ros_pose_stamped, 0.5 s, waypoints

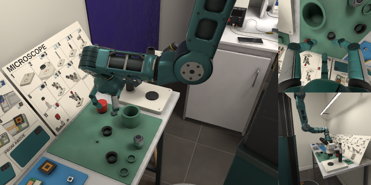R 377 92 113, 11 4 -99, -18 98 2, 48, tips 0 -33 152, 28 16 152, -28 16 152. Base. Camera -138 462 677, 55 -55 -63, -72 -69 -1
pose: {position: {x: 0.3767, y: 0.0921, z: 0.1126}, orientation: {x: -0.088, y: 0.994, z: 0.014, w: 0.055}}
gripper: {position: 0.0482}
thumb: {thumb_x: 0.0000, thumb_y: -0.0326, thumb_z: 0.1524}
index: {index_x: 0.0280, index_y: 0.0161, index_z: 0.1520}
middle: {middle_x: -0.0280, middle_y: 0.0162, middle_z: 0.1523}
base: {forward: 0.0000, left: 0.0000, turn_left: 0.000}

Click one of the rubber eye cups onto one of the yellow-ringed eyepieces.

pose: {position: {x: 0.3699, y: 0.1212, z: 0.0583}, orientation: {x: -0.111, y: 0.994, z: 0.001, w: 0.003}}
thumb: {thumb_x: 0.0000, thumb_y: -0.0319, thumb_z: 0.1523}
index: {index_x: 0.0279, index_y: 0.0158, index_z: 0.1520}
middle: {middle_x: -0.0282, middle_y: 0.0161, middle_z: 0.1522}
base: {forward: 0.0002, left: 0.0000, turn_left: 0.000}
